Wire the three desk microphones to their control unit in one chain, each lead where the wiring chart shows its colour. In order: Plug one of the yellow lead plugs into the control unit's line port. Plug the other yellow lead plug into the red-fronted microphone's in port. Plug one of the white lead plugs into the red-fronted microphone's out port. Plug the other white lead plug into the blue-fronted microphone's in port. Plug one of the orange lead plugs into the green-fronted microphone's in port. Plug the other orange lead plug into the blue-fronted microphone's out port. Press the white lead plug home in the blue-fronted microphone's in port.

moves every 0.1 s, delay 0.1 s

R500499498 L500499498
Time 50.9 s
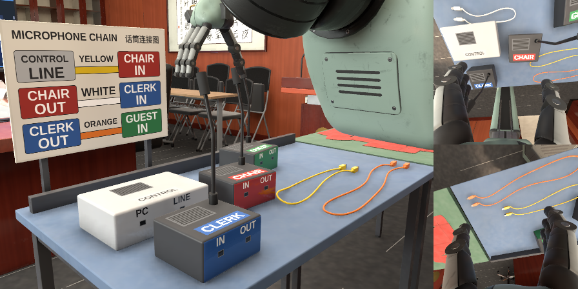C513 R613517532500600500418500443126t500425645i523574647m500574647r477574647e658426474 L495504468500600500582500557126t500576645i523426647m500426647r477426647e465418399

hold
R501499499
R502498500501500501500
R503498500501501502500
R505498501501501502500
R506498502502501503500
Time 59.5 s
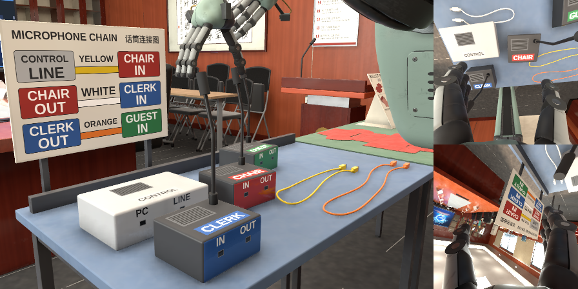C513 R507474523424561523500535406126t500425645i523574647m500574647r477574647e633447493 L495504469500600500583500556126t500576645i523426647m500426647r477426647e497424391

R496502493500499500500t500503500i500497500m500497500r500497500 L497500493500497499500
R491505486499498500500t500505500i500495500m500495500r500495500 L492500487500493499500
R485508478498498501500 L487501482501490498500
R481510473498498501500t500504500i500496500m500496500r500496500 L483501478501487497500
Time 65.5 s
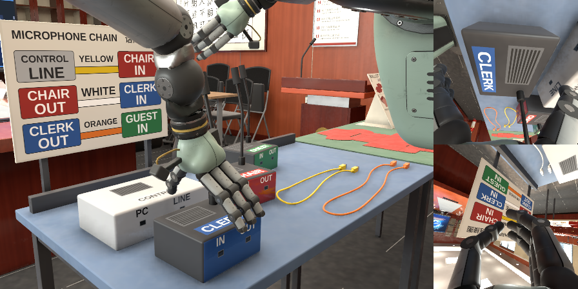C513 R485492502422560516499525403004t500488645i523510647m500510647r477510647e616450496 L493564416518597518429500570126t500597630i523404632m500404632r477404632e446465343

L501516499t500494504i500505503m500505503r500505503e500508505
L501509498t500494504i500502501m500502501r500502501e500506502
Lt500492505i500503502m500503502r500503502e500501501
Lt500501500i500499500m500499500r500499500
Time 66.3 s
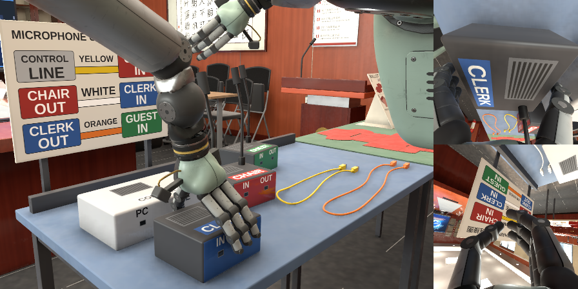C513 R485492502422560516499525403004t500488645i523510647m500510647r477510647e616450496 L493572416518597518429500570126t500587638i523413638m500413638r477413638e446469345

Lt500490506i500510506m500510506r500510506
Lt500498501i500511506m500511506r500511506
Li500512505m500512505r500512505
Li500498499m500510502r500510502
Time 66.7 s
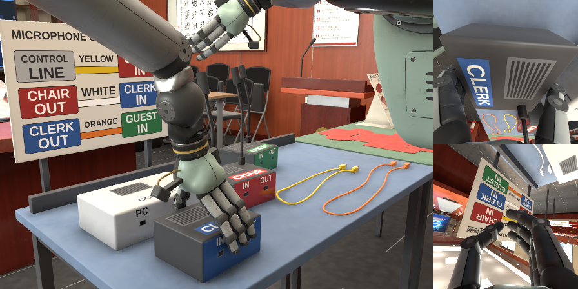C513 R485492502422560516499525403004t500488645i523510647m500510647r477510647e616450496 L493571416518597519429500570126t500583641i523421643m500422644r477422644e446469345

Lm500496498r500509501
Lm500493498
Lt500488505i500505502m500509503r500504502
Lt500476509i500513505m500519506r500511504
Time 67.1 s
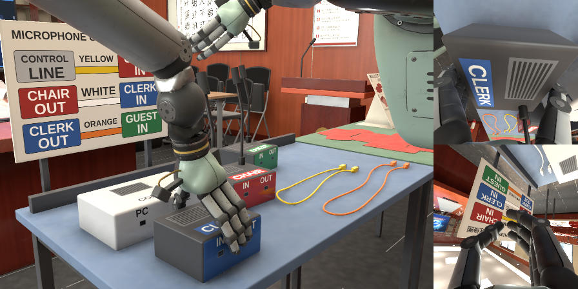C513 R485492502422560516499525403004t500488645i523510647m500510647r477510647e616450496 L493571415518597518429500570126t500585640i523419643m500423644r477431646e446469345

Lt500467510i500518506m500523506r500519505
Li500514505m500518505r500521505
Lt500468509i500515505m500521503r500523503
Lr500524503
L501501499500499500500
L500501498500498500500
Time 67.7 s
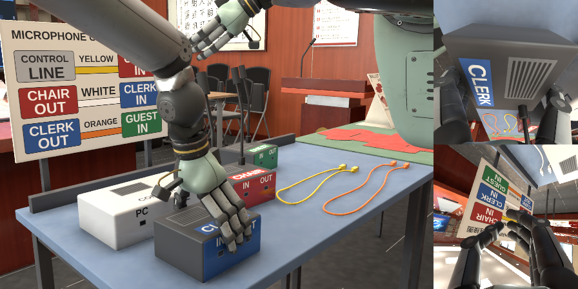C513 R485492502422560516499525403004t500488645i523510647m500510647r477510647e616450496 L493571416518597519429500570126t500578642i523426645m500431646r477432646e446469345

L499501496500496499500
L498501493500494499500
L497501491500492500500
L497502488500490500500
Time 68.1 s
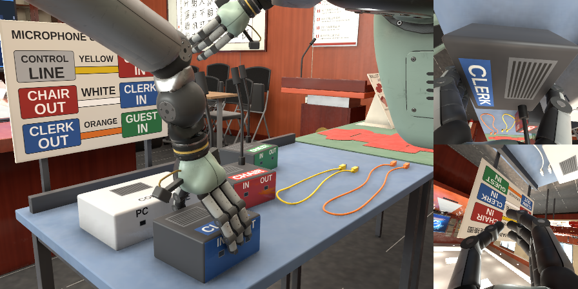C513 R485492502422560516499525403004t500488645i523510647m500510647r477510647e616450496 L493571415517597519426500567126t500579642i523426645m500431646r477432646e446469344

L497502486500488499500
L497502485500488499500i500513505m500518504r500524504
L498502484500488499500
L498503484500488499500
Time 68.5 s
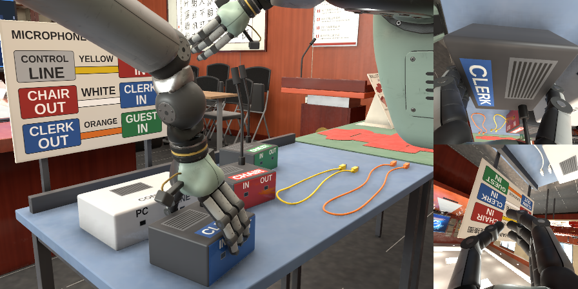C513 R485492502422560516499525403004t500488645i523510647m500510647r477510647e616450496 L491571413514597522418499557126t500579642i523427645m500432646r477432646e445470340

L497504485500489499500
L498504485500490499500
L498504485499490499500t500466509i500515505m500520504r500519503
L499504486499492499500
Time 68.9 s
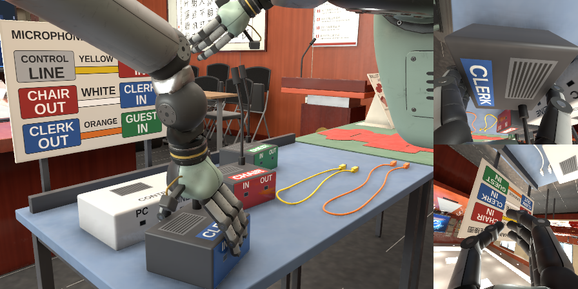C513 R485492502422560516499525403004t500488645i523510647m500510647r477510647e616450496 L490571409511597524410499544126t500579642i523427646m500432646r477433646e445470336

L499504487500494499500
hold
hold
hold
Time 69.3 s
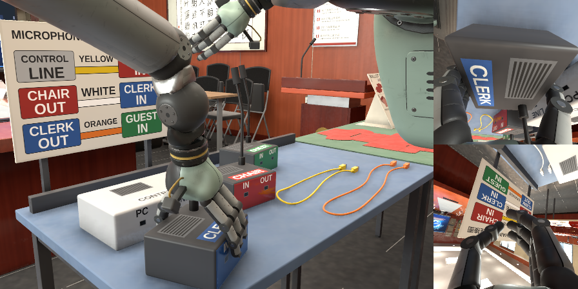C513 R485492502422560516499525403004t500488645i523510647m500510647r477510647e616450496 L489571408509597524408499539126t500578642i523427646m500432646r477432646e445471334

hold
L500504491
L499505489
L498505488
L498504488
L498504489
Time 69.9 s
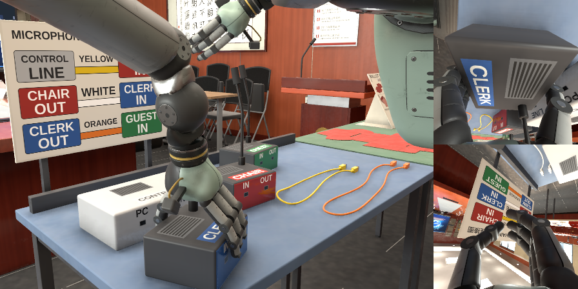C513 R485492502422560516499525403004t500488645i523510647m500510647r477510647e616450496 L489571407509597524408499539126t500578642i523427646m500432646r477432646e444471333

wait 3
Lt500476508i500511504m500515503r500515503
Lt500492503i500504501m500505501r500505501
Lt500500501i500500501m500499500r500499500
Lt500500501i500500501
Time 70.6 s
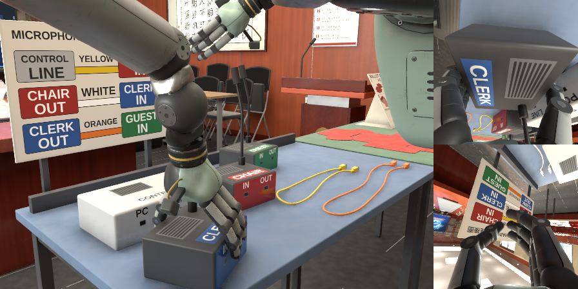C513 R485492502422560516499525403004t500488645i523510647m500510647r477510647e616450496 L489571406509597524408499539126t500579642i523426646m500432646r477432646e444471332

Lt500499501i500500501
Lt500497502i500501501m500500501r500500501
R500499498 Lt500498501i500500501m500498501r500497501
Lt500500499i500497498m500493499r500492498
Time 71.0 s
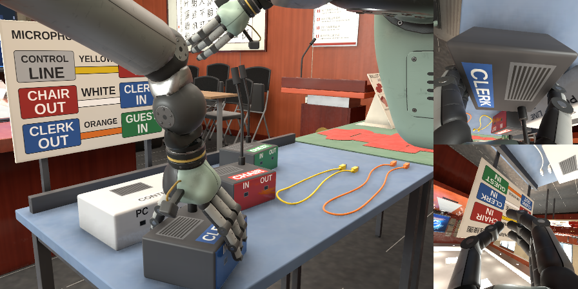C513 R485492502422560516500525403004t500488645i523510647m500510647r477510647e616450496 L489571405509597524408499538126t500584640i523422645m500429645r477430646e444471332

Lt500502498i500495496m500488496r500487495
Lt500505496i500491493m500486493r500488494
Lt500506496m500491495r500491495
Lt500506496i500496498m500496497r500496497
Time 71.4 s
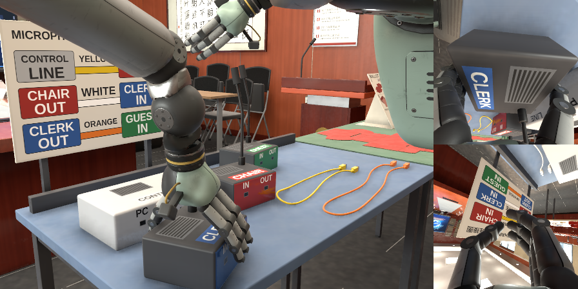C513 R485492502422560516499525403004t500488645i523510647m500510647r477510647e616450496 L488572405510597524408500538126t500586638i523417641m500417642r477418642e444472331

Lt500502499i500500501m500500499
Lt500499501i500502501
hold
Lt500498502
L500498499
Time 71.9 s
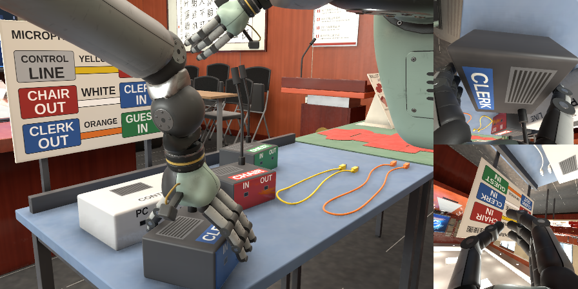C513 R485492502422560516499525403004t500488645i523510647m500510647r477510647e616450496 L488572405510597524408500538126t500589636i523414639m500414639r477414639e444472331

L500492500
L501485500
L501477500
L501472500e502482498
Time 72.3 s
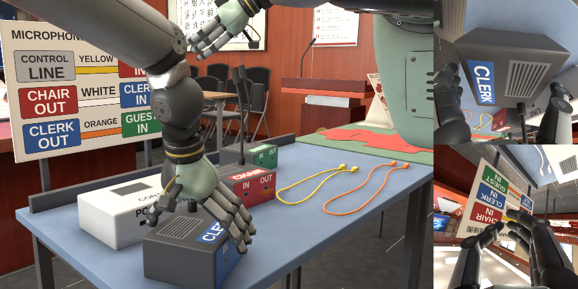C513 R485492502422560516499525403004t500488645i523510647m500510647r477510647e616450496 L488568405510596524408500538126t500588637i523414639m500414639r477414639e444470330

L501472499e503481499
L501475498
L500484498
L500495499
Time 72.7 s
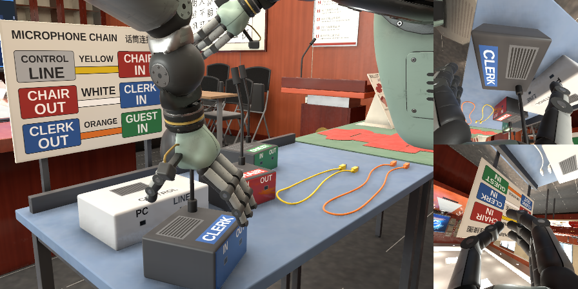C513 R485491502422560516499525403004t500488645i523510647m500510647r477510647e616450496 L488557405510596524408500538126t500588637i523414639m500414639r477414639e445463328

hold
hold
hold
hold
L503495496498498499500t500495503i500502502m500503502r500505503
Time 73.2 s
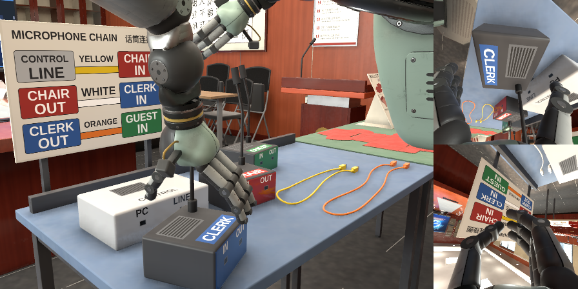C513 R485492502422560516499525403004t500488645i523510647m500510647r477510647e616450496 L488556405510597524408500538126t500588637i523414639m500414639r477414639e445462327

L506491492495496498500t500492505i500506504m500507504r500509505
L508488488493495497500t500489507i500509506m500510506r500511507
L510486485491494496500t500488506i500511506m500511506r500512505
L509487486491494496500t500488504i500511504m500510504r500512503
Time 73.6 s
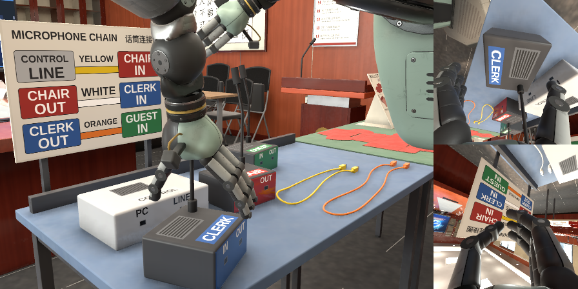C513 R485492502422560516499525403004t500488645i523510647m500510647r477510647e616450496 L490553401512598519406505533126t500582641i523419643m500420643r477421644e446460328

L507490489493495497500t500490502i500512502m500510502r500512501
L504494493496497498500t500495500i500511501m500510501r500510500
Li500510500m500510500r500509500
Lt500498500i500509500m500510500r500510500
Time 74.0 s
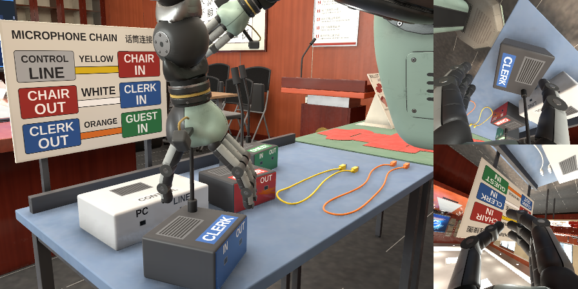C513 R485492502422560516499525403004t500488645i523510647m500510647r477510647e616450496 L493549397515598510404512525119t500570645i523434647m500433647r477437647e446457329

Lt500494500i500510500m500510500r500510500
Lt500491500i500510500m500510500r500511500
Lt500489500i500511500m500511500r500511500
Lt500489500i500511500m500511500r500511500
